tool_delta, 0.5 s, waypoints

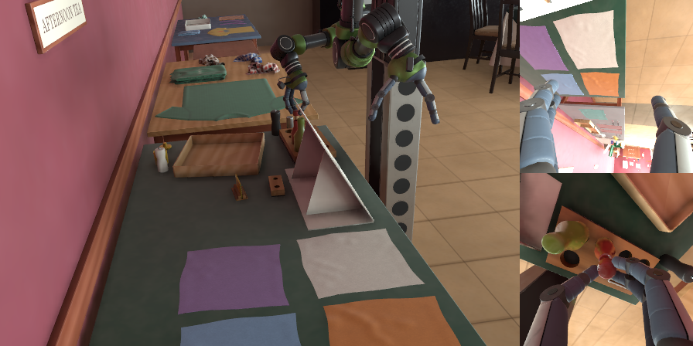R 98 576 1761, -3 100 4, -67 -5 74, 16, tips 0 -18 145, 12 16 146, -12 15 146. L 319 400 1122, -14 89 -44, 99 9 -12, 126, tips 0 75 145, 12 -74 147, -12 -74 147. Base. Camera 743, -3 42 90, 100 7 0

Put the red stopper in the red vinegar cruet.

R501500504499502500485t500515495i500486495m500489496 L500500500500500500500 B500500500
